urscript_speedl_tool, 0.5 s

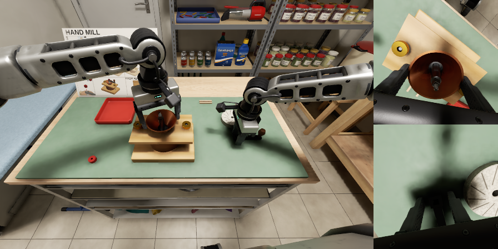R 191 449 327, 0 100 0, -1 0 100, 44. L -79 330 306, 0 100 0, -92 0 -38, 94. Base. Head -8 49. Camera 473, 0 76 65, 100 0 0

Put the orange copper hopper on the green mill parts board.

speedl(in_tool([0.016, -0.002, -0.083, 0.00, 0.00, 0.24]), a=5) # right
rq_move(153) # right
speedl(in_tool([-0.001, 0.000, -0.061, 0.00, 0.00, 0.00]), a=5) # left
rq_move(60) # left
set_base([0.000, 0.000, 0.000])
set_head([0.00, 0.00])
